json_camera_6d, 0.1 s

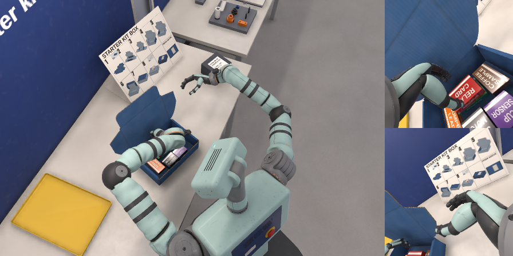R -24 -175 1453, -72 69 -8, -59 -54 61, 50, tips 13 8 105, 18 71 105, 4 71 105. L -136 59 1414, -3 49 87, 73 61 -31, 58, tips 13 -4 104, 18 -74 105, 3 -74 105. Base. Camera 2137, 0 -51 -86
{"right": {"position": [-0.024, -0.175, 1.453], "rotation": [-0.375, -0.487, -0.789, -0.586, -0.535, 0.609], "gripper": 0.050, "thumb": [0.013, 0.008, 0.105], "index": [0.018, 0.071, 0.105], "middle": [0.004, 0.071, 0.105]}, "left": {"position": [-0.136, 0.059, 1.414], "rotation": [0.681, -0.629, 0.375, 0.731, 0.607, -0.310], "gripper": 0.058, "thumb": [0.013, -0.004, 0.104], "index": [0.018, -0.074, 0.105], "middle": [0.003, -0.074, 0.105]}, "base": [0.000, 0.000, 0.000]}

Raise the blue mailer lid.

{"right": {"position": [-0.024, -0.175, 1.453], "rotation": [-0.375, -0.487, -0.789, -0.586, -0.535, 0.609], "gripper": 0.050, "thumb": [0.013, 0.008, 0.105], "index": [0.018, 0.071, 0.105], "middle": [0.004, 0.071, 0.106]}, "left": {"position": [-0.136, 0.059, 1.415], "rotation": [0.681, -0.629, 0.376, 0.732, 0.607, -0.311], "gripper": 0.057, "thumb": [0.013, -0.004, 0.104], "index": [0.018, -0.074, 0.105], "middle": [0.003, -0.073, 0.105]}, "base": [0.000, 0.000, 0.000]}
